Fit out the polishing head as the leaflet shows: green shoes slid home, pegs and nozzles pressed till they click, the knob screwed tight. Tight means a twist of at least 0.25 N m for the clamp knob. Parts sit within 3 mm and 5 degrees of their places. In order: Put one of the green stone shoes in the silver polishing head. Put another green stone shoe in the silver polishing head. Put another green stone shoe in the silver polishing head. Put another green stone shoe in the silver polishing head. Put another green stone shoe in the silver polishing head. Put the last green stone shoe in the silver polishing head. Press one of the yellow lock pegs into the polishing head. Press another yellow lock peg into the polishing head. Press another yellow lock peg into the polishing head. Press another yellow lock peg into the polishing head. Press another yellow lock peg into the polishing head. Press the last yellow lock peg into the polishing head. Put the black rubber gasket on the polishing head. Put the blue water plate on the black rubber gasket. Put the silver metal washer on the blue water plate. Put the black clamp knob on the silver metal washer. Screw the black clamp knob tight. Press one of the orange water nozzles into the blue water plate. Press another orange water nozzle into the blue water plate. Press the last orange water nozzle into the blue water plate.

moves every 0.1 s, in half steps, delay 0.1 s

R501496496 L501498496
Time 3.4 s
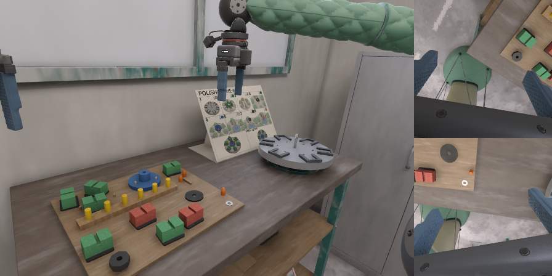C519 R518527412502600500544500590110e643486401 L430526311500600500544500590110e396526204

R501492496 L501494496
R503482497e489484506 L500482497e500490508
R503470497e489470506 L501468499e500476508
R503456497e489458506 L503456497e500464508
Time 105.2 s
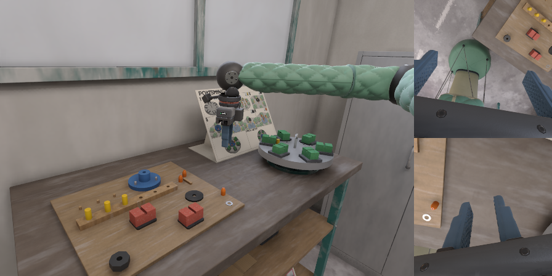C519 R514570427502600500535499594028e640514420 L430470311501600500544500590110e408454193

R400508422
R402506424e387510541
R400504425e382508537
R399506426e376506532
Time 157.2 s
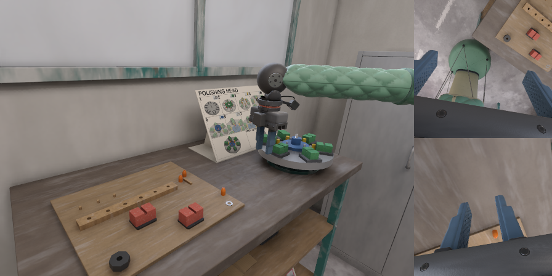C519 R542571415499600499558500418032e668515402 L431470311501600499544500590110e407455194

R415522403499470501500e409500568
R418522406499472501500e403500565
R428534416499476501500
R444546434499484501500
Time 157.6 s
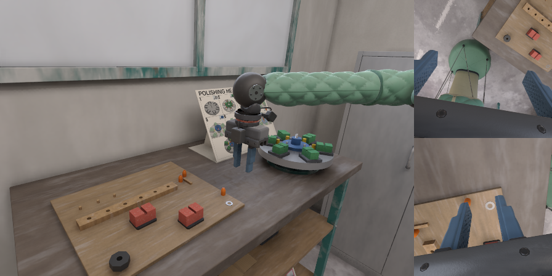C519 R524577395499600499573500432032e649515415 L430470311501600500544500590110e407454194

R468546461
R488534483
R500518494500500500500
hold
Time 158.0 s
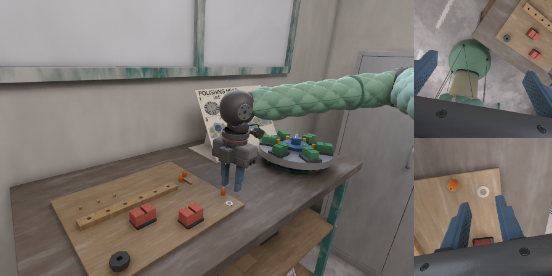C519 R520586390499600498575499434032e643516419 L431470311500600499544500590110e408454194

hold
hold
R497514497
R496534496
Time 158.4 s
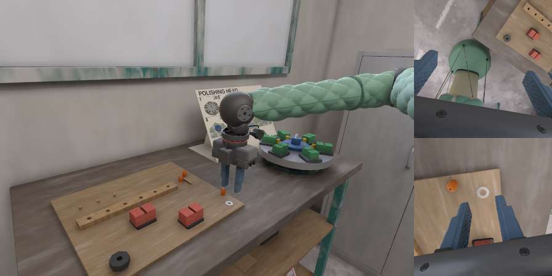C519 R520587390499600498575499434032e642516419 L430470311501600500544500590110e408454194

R497546494
R500546497
R501536496
R501520496
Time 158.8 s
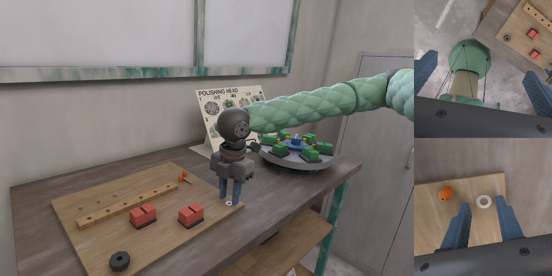C519 R519597390500600498575499434032e639517420 L431470311501600499544500590110e408454194

R501508496
R500502497500500500483
hold
hold
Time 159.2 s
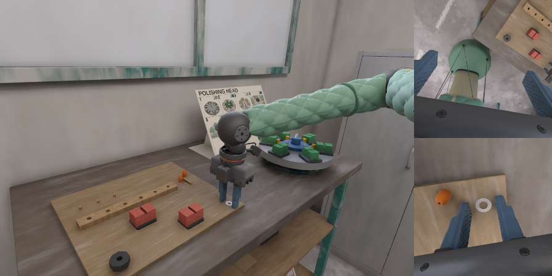C519 R519598390499600498575500434026e639517420 L431470311500600500544500590110e408454194

hold
R500498500500500500506
hold
hold
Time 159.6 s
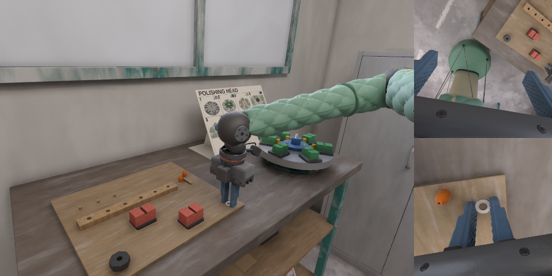C519 R519598389499600498575499434023e639517420 L431470311501600500544500590110e408454194

hold
R500496497
R500498497500500500491
hold
hold
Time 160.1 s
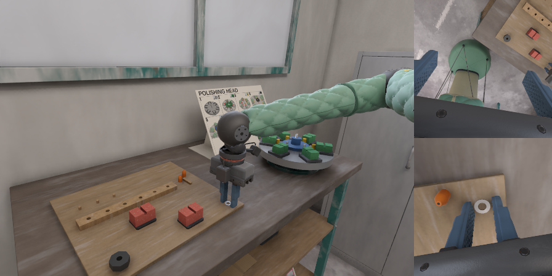C519 R519598390499600498575499434018e639517420 L431470311501600499544500590110e408454194

hold
R501498499500500500496
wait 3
R501482499500500500490
R506464503
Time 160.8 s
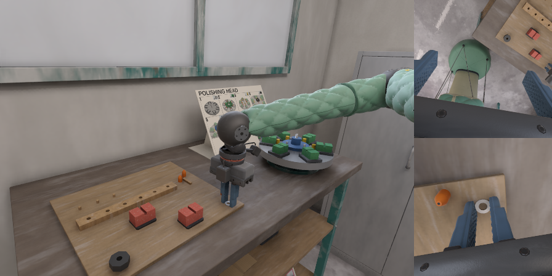C519 R519598390499600498575499434018e640517420 L431470311501600500544500590110e408454194

R520444519
R538432539
R560436559
R576450574
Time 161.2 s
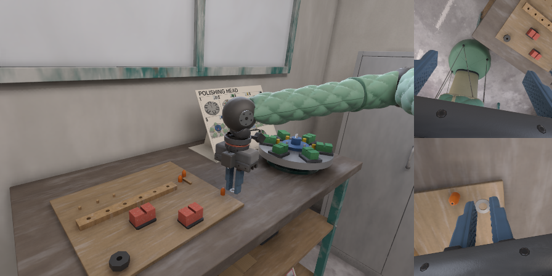C519 R525586396499600498576499434017e653514413 L431470311501600500544500590110e408454194

R580460578e582494448
R579464580e565500451
R579464585e558498453
R579462585e553496456
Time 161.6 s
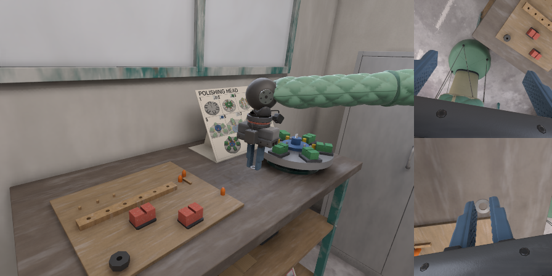C519 R542577414499600498576499434017e670512400 L431470311500600500544500590110e408454194

R579462585e543496461
R577464584e533496468
R580464587e532498469
R580462587e522498477
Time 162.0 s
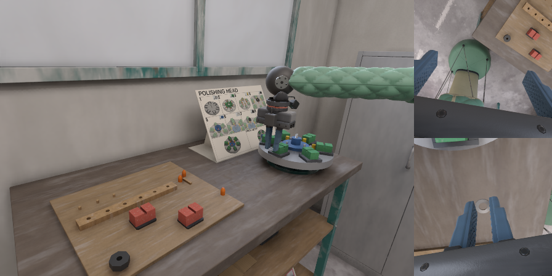C519 R560570434499600498576499434017e681512391 L431470311501600500544500590110e408455194

R579462588e515504484
R575462587e510498490
R575464584e504500496
R576468583e503498497
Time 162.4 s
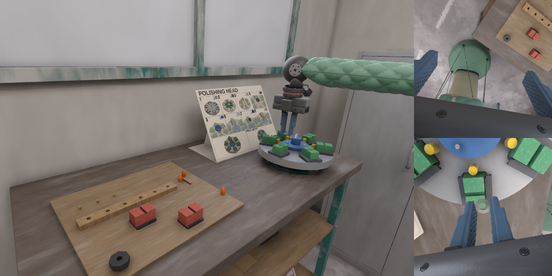C519 R577562454499600497575499434017e685512386 L431470311500600500544500590110e407455194

R561494563e499496501
R542522543e496498504
R523532522e496502507
R509528505503500500500
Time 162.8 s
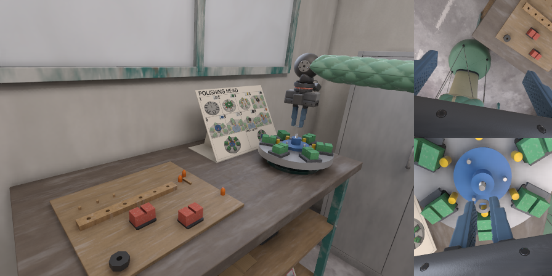C519 R589564467499600497575499434017e686512385 L431470311501600500544500590110e407455193

R500516500
R501506496
hold
hold
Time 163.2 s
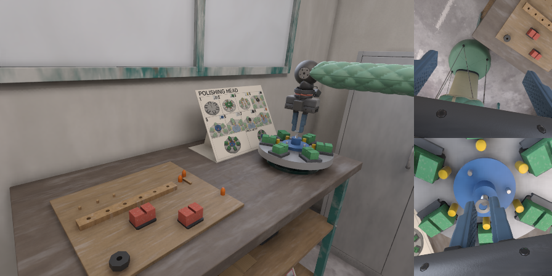C519 R589567467499600499575500434017e686512384 L431470311501600500544500590110e407454193

R501500496
R503502494
R503506494
R501508496
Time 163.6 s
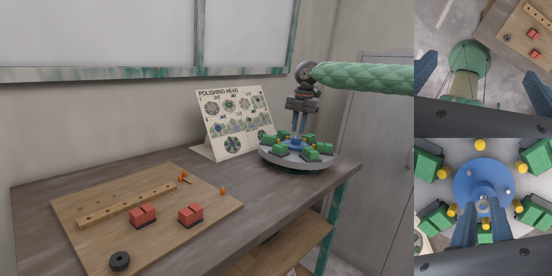C519 R590568467499600499575500434017e687512384 L431470311501600500544500590110e407454193

R503508497
R503506497
hold
R501500496
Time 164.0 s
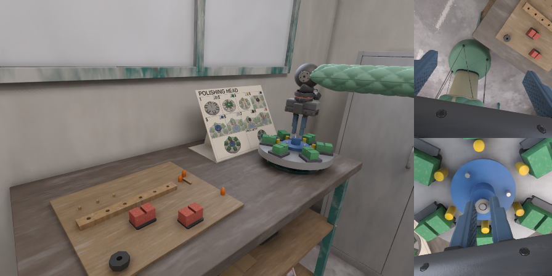C519 R590570467499600499575500434017e687511384 L431470311501600500544500590110e407454193

hold
hold
R501504499
R501512499
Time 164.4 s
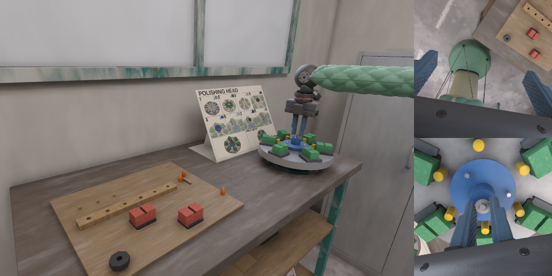C519 R590570467499600499575500434017e687511384 L431470311501600500544500590110e407454193

R503512497
R503508497
hold
hold
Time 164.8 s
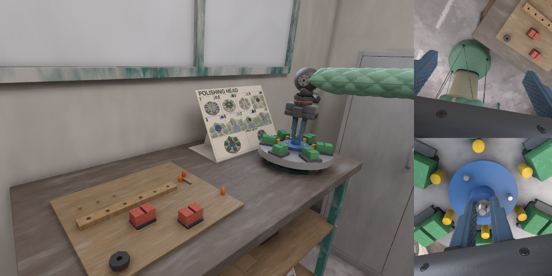C519 R590573467499600499575500434017e687511384 L431470311501600500544500590110e407454193

R501498499500500500514
R501496499500500500512
hold
R501494496
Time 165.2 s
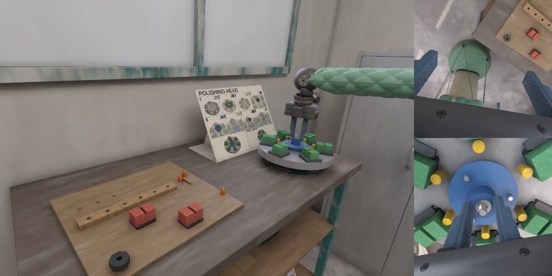C519 R590573467499600498575500434030e687511384 L431470311501600499544500590110e407454193

R500478494
R498458493e490502510
R491438486e493506510
R479432472500498500500
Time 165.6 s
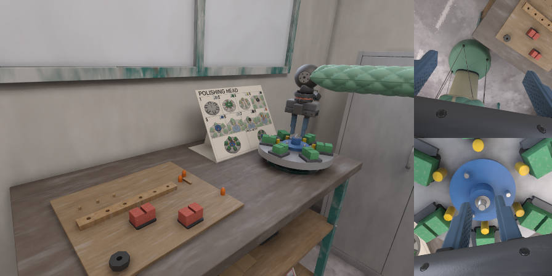C519 R589568466499600498575500434029e687512384 L431470311501600499544500590110e407454193

R456454447500490500500
R434484424500480500518e481500520
R417498413500468500500e477508528
R407506406500456500500e468508536
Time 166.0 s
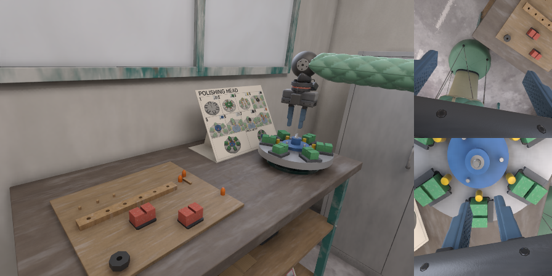C519 R578560454499600499582500443046e685512386 L431470311501600500544500590110e407454193

R407508409500450500500e460496542
R411512408500448500500e457500545
R415512406497448500500e452504548
R414510405497446500500e444500554
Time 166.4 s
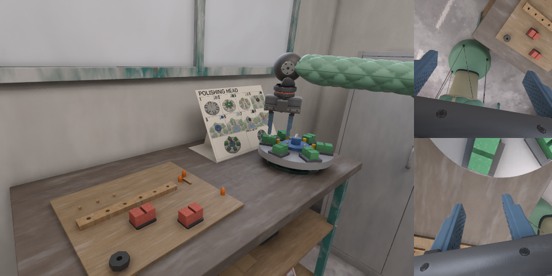C519 R558563434500600499597499477047e677512395 L430470311501600499544500590110e407454193

R414512405499446501500e439502555
R412512403499446501500e430504560
R411510405500446500500
R410508406500446500500
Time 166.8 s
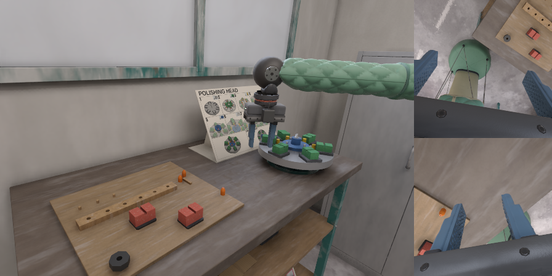C519 R539566413501600499598499519047e662512407 L431470311500600499544500590110e407454193

R410508404499446501500
R410508404499446501500
R411510402499446501500
R415510406500448500500
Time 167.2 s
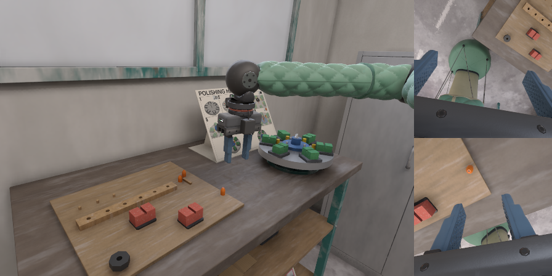C519 R519569392501600499582499557047e638513421 L430470311500600499544500590110e407454193

R414508408500448500500
R411508408499448501500e351508547
R411508408499446501500
R411506408500446500500
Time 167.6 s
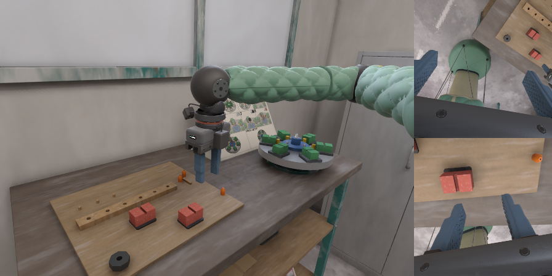C519 R499571372502600500553499585047e607515431 L430470311501600499544500590110e407454193

R412510406500446500500
R411510405499448501500e340514506
R412510403499454501500e340512495
R414510405499462501500e344512485
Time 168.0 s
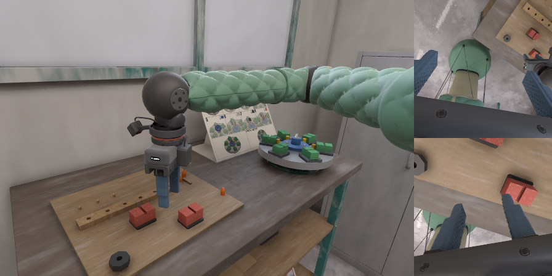C519 R479574352502600500514500599047e570518432 L430470311501600499544500590110e407453193

R428526419500476500500e368520480
R443540435501486501500e395526478
R468540464500494503500
R491534486
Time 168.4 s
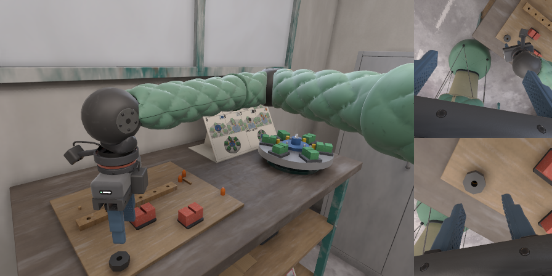C519 R464581336502600501497499600047e549522428 L430470311501600500544500590110e408453194

R504520496
R503504497
R500496497500500500500
hold
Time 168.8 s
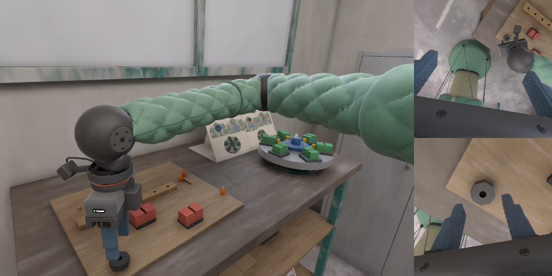C519 R464585335501600500497500600047e548523428 L431470311500600499544500590110e408453194

R500498497
R500508497
R501520499500498500500
R501532499
